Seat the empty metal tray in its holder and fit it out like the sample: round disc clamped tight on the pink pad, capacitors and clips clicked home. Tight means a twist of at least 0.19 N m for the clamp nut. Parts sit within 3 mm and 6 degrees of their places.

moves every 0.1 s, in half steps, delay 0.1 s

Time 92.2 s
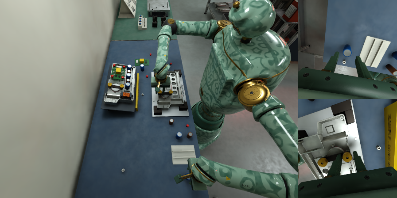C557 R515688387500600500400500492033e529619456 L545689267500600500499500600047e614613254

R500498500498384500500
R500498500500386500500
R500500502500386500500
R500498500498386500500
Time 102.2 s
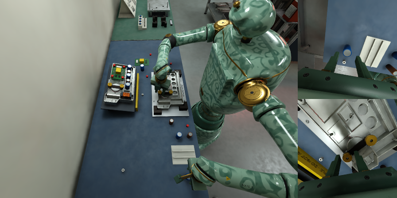C557 R514689387500600500589500454033e531643456 L545689267500600500499500600047e614613254

R502498500500496500500
R502500500500460500500
R500500500500414500500
R500498502498392500500
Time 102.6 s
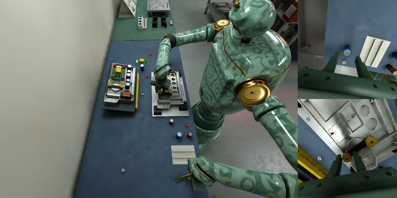C557 R515689387501600500591499459033e531642456 L545689267500600500499500600047e614613254

R500498502498386500500
R500498500498386500500
R500498500498386500500
R500498500498386500500e498480500
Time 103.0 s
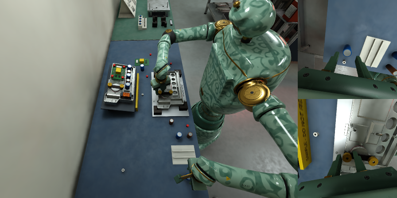C557 R515689387500600500588500548033e530635457 L545689267500600500499500600047e614613254

R500498502500386500500
R502500501500386500500
R500500500498386500500
R500498500498386500500
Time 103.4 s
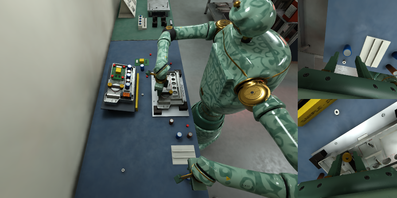C557 R515689387500600501519499598033e529629457 L545689267500600500499500600047e614613254

R500498500498386500500
R500498500498386500500
R500498502498386500500
R500498502500386500500
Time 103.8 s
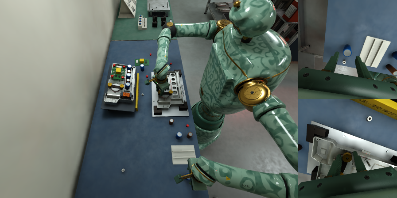C557 R514689387500600500437500578033e529624456 L545689267500600500499500600047e614613254

R500498500500386500500
R502500500498386499500
R502500500498386499500
R500498502498386500500
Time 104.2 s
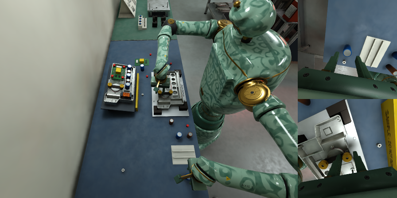C557 R515689387500600500400500502033e529619455 L545689267500600500499500600047e614613254

R500498500498384500500
R500498500500384500500
R500498502500386500500
R500500500498386500500
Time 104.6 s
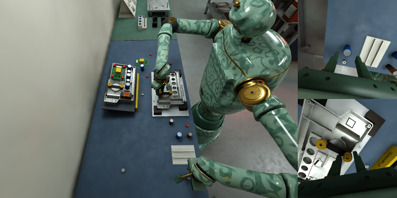C557 R515689387501600500435501424033e530615454 L545689267500600500499500600047e614613254

R500500500498386500500
R500498500498386500500e500496500
R500498502500388500483
R500500502500424500500
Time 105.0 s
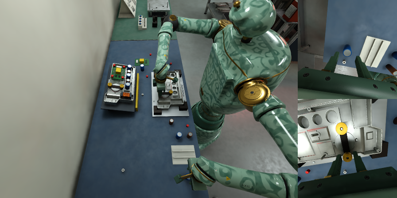C557 R514689387500600500516500401033e530612454 L545689267500600500499500600047e614613254

R502498500500470500500
R500498502
R500498502500504500500
R500498502500540500500
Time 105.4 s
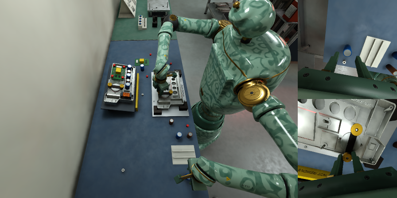C557 R515689387501600500549500413025e530612453 L545689267500600500499500600047e614613254

R500498502502584500500
R500498502502606500500
R500498502502610500500
R500498502502610500500
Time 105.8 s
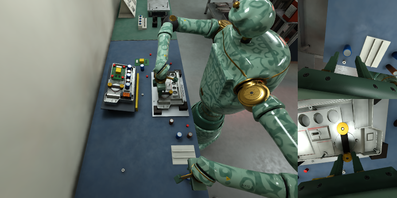C557 R514689387501600500499500400025e530613454 L545689267500600500499500600047e614613254

R500498502502610500500
R500500502502610500500
R502500501502610500500
R502500501502610500500e499522504
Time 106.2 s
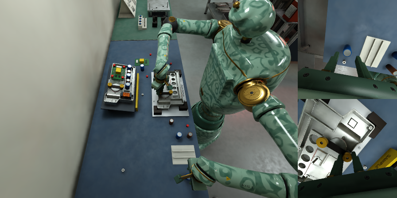C557 R514689387500600500432500426025e529615455 L545689267500600500499500600047e614613254

R502500501501610498500
R502500500501610498500
R500500500501610498500
R500500500502610500500
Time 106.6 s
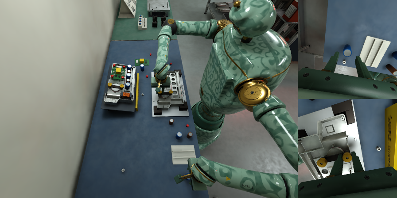C557 R515689387500600500401500512025e529620456 L545689267500600500499500600047e614613254

R500500500500610500500
R500500500500592500500
R500500500500568500500
R500500500500556500500
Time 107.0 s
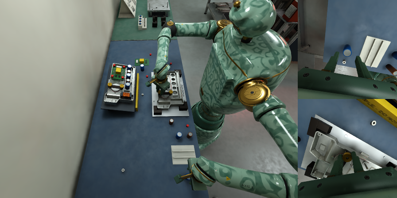C557 R515689387500600500433500574025e529623456 L545689267500600500499500600047e614613254

R500500500500556500500
R500500500500556500500
R500500502500554500500
R500500502500542500500
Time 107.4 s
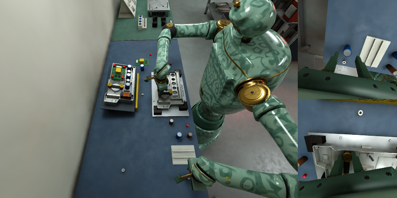C557 R515689387500600500477500597025e529626457 L545689267500600500499500600047e614613254

R500500502502528500500
R500500502501520498500
R500500500500518500500
R500500502500518500500e500512502
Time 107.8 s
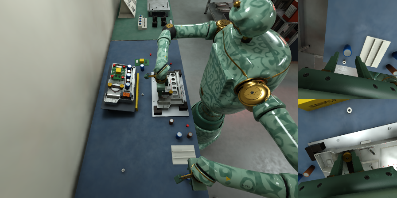C557 R515689387501600500501500600025e529627457 L545689267500600500499500600047e614613254

R500500502500520500500
R500498502500532500500
R500498502500544500500
R500498502502540500500
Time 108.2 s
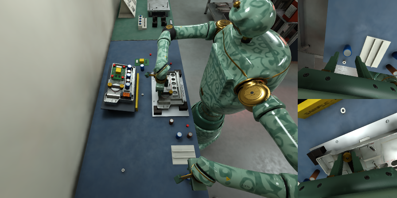C557 R514689387500600500519500598025e529629457 L545689267500600500499500600047e614613254

R502500501502528500500
R502500501500522500500
R502500501500520498500
R500498502500518498500
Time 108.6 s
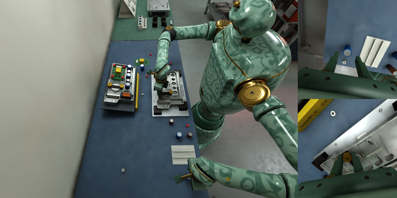C557 R514689387500600500542500591025e529631457 L545689267500600500499500600047e614613254

R500498502502518500500
R500498502502530500500
R502498501502546500500
R502498501500554500500
